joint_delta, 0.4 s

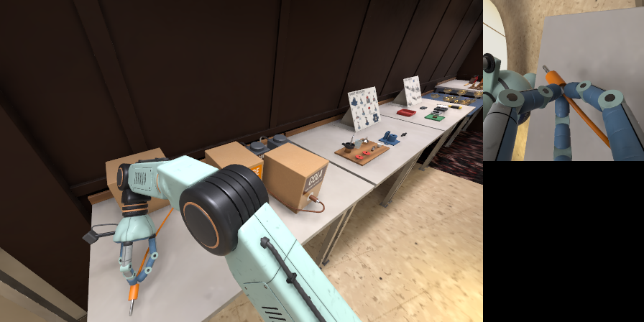R joints -28 37 66 24 99 41, 362 330 79, -67 18 -72, 70 -19 -69, 6, tips 0 -12 145, 10 4 146, -9 3 146. Torso joints 154. Base. Camera 63 174 564, 76 -34 -55, -41 -91 0

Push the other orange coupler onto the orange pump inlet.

R454523454423570410494t500501499i493499498m507498496
